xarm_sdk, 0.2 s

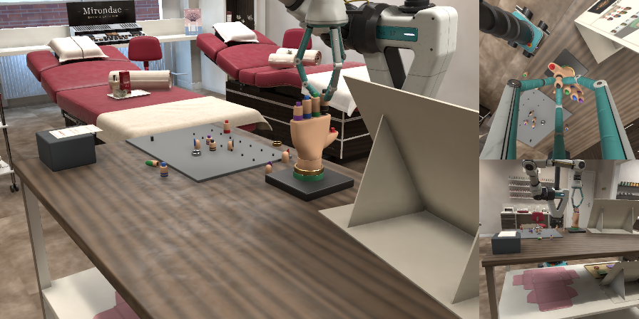R 393 42 1056, -2 -1 -100, 99 12 -2, 13, tips 0 -15 198, 11 6 197, -10 6 198. Base. Camera 1196 757 1285, -59 -74 -33, -78 63 -2
arm.set_servo_cartesian([392.9, 41.6, 1056.1, -178.7, 0.4, 97.0])
arm.set_gripper_position(65)
arm.move_thumb(0.0, -14.6, 198.0)
arm.move_index(11.2, 6.0, 197.3)
arm.move_middle(-10.4, 5.7, 197.5)
base.move(0.0, 0.0, 0.0)

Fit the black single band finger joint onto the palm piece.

arm.set_servo_cartesian([393.3, 41.1, 1054.2, -178.7, 0.4, 97.0])
arm.set_gripper_position(0)
arm.move_thumb(-1.0, -4.3, 194.9)
arm.move_index(-2.8, -2.0, 191.3)
arm.move_middle(5.7, -3.0, 190.5)
